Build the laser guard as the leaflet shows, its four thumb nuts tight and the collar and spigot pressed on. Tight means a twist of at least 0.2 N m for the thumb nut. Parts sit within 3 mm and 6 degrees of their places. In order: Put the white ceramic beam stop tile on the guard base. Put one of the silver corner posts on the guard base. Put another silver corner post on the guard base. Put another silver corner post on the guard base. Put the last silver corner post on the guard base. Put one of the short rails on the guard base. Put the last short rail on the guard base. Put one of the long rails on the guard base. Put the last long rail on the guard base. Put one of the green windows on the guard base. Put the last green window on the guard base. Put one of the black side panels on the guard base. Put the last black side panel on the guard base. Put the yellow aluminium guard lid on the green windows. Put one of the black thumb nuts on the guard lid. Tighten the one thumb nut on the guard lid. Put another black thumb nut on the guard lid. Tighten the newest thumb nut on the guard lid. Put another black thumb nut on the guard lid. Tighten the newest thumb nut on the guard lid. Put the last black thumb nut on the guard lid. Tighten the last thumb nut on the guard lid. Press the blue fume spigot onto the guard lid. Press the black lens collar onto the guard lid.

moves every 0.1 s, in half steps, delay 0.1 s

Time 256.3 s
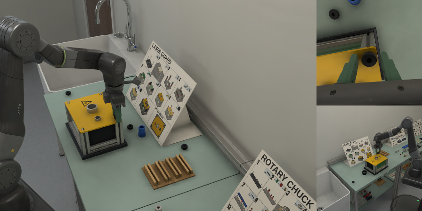C535 R454728555499600500534500406039e393619508

R499500498500398500500
R497500497500398500500
R497500497500398500500
R499498498500398500500
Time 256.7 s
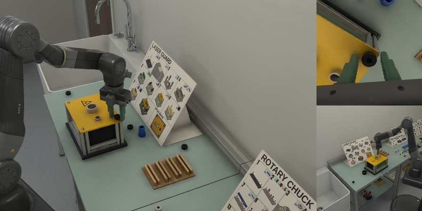C535 R454728555500600500594500465039e393619508

R499500498500398500500
R499500498500400500500
R499498498500400500500
R497498499500398500500
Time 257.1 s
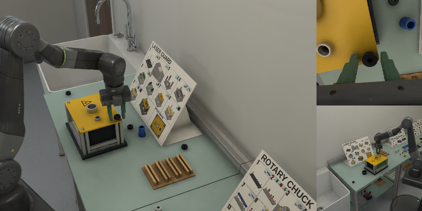C535 R455729555500600499592501539039e393619508

R497498499502398499500
R500498500502398499500
R500498500500398500500
R499498498500398500500
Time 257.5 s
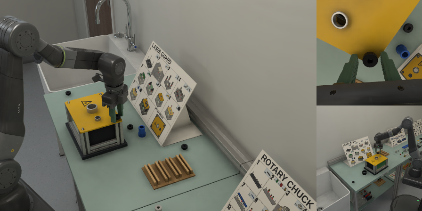C535 R455728556500600500548500588039e393619508

R497498499500398500500
R499498498500402500500
R499498498500420500500
R499498498500442500500
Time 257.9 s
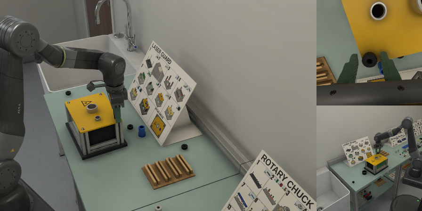C535 R454728556500600500474500597039e393619508

R497498499500468500500
hold
hold
R499500498500502500461
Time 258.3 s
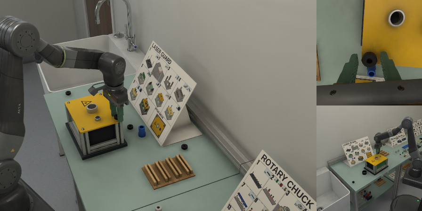C535 R454728556500600500441501581039e393619508

hold
hold
R497498499
hold
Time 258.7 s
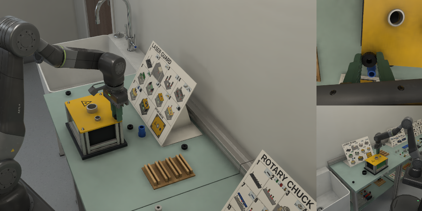C535 R454728556500600499442500581025e393619508

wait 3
R499498496
hold
hold
R498498494500524500500
R498498494500554500500
R498498494500578500500
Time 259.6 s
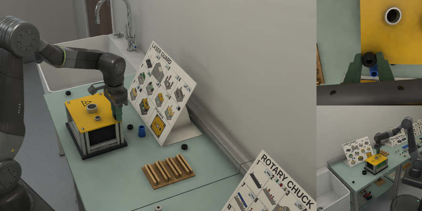C535 R455728556500600499452501588025e393619508

R498496494500594500500
R499496496500602500500
R499498496500604500500
R499496496500602500500
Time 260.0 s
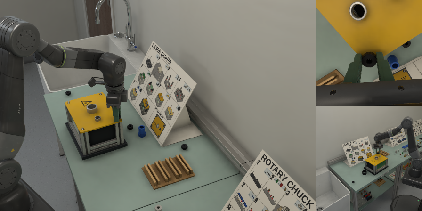C535 R455728556500600499510501600025e393619508

R499496496500602500500
R498496494500604500500
R498496494499604498500
R498496494499604498500
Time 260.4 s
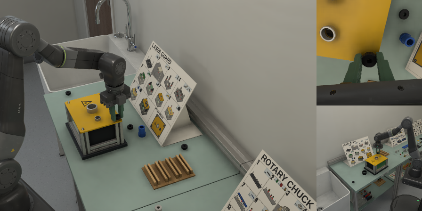C535 R455728556500600500582500558025e393619508

R498496494500604500500
R498496494500604500500
R498498494500602500500
R498498494498602501500
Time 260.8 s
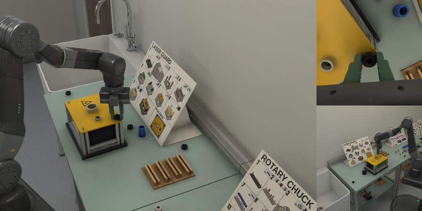C535 R455728556500600500599500485025e393619508

R498498494498604501500
R498498494500604500500
R498496492500604500500
R496496493500604500500
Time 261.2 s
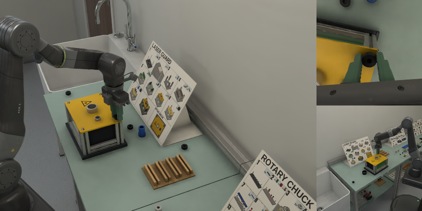C535 R455729556500600500561500421025e393619508

R496496493498604501500
R496496493498602501500
R496496493500602500500
R496496495500604500500
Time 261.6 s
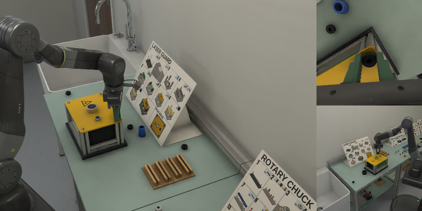C535 R454729556500600500499500400025e393619508

R496496495501604502500
R498496494501604502500
R498498494500604500500
R498496494498602501500
